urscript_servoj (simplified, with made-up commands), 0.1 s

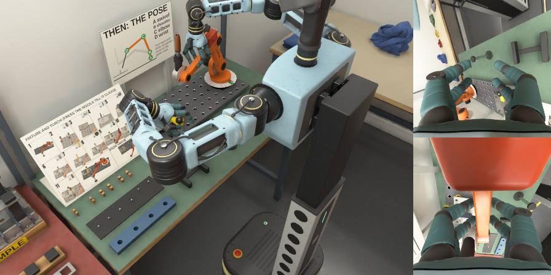R joints 107 11 -105 66 -69 86 43, 539 -27 1161, -1 0 -100, -99 -16 1, 19, tips 18 -17 130, 19 19 131, -19 19 131, -19 -17 130. L joints 91 86 -98 113 135 -84 -90, 332 255 1129, -31 -68 -67, 23 63 -74, 38, tips 18 27 131, 19 -27 131, -19 -27 131, -19 27 131. Torso joints 830. Base. Camera -360 886 1987, 48 -52 -70, -74 -68 -1
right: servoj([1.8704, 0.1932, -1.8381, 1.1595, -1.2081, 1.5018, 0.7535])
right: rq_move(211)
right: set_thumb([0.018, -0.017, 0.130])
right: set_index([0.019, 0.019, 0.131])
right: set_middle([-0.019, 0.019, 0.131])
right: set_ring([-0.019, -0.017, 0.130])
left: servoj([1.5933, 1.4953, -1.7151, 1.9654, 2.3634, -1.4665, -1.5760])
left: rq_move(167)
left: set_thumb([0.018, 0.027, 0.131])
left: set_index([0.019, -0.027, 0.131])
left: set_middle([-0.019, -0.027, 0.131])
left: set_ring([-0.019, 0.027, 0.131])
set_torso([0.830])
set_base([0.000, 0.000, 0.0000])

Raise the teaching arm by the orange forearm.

right: servoj([1.8638, 0.1923, -1.8462, 1.0572, -1.2135, 1.5200, 0.7440])
right: rq_move(245)
right: set_thumb([0.019, 0.008, 0.118])
right: set_index([0.019, -0.019, 0.108])
right: set_middle([-0.019, -0.019, 0.109])
right: set_ring([-0.019, 0.018, 0.110])
left: servoj([1.5950, 1.4806, -1.7138, 1.9684, 2.3619, -1.4579, -1.5594])
left: set_index([0.019, -0.028, 0.131])
left: set_ring([-0.019, 0.026, 0.131])
set_base([0.000, 0.000, 0.0003])
